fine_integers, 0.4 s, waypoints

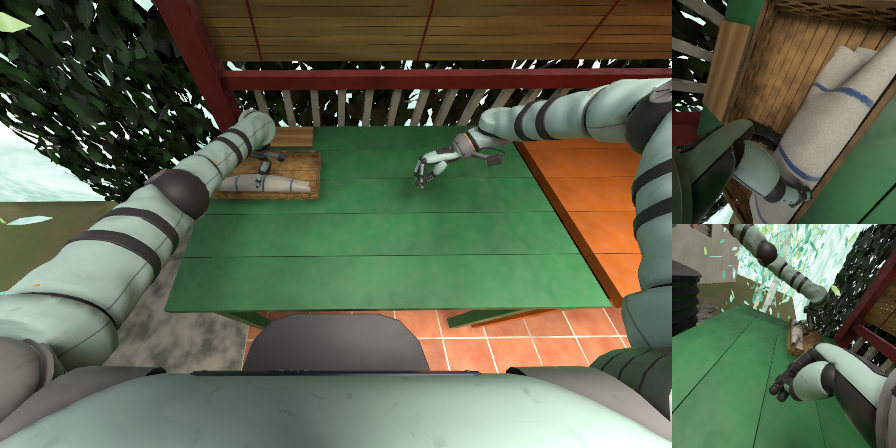R 500 -230 143, -36 22 -91, 27 95 13, 0, tips 12 52 98, 17 33 102, 4 34 100. L 602 245 46, -49 33 -81, -86 1 52, 55, tips 13 -5 105, 17 -73 105, 3 -72 105. Base. Head 0 55. Camera 104 -1 608, 51 0 -86, 0 -100 0
49965,-22969,14332,-3416,-27104,-2519,0,1203,5159,9775,1697,3334,10167,415,3391,10021,60249,24503,4583,19089,-21228,-8981,5451,1286,-539,10470,1719,-7313,10498,302,-7187,10497,0,0,0,-1,9585

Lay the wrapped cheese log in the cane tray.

49928,-22893,14312,-3424,-27086,-2596,0,1691,6704,8696,1542,1953,9309,411,3111,9860,60203,24568,4485,19071,-21218,-9011,7762,1269,722,10440,1818,-8534,10615,346,-8660,10572,7,15,0,-12,9585
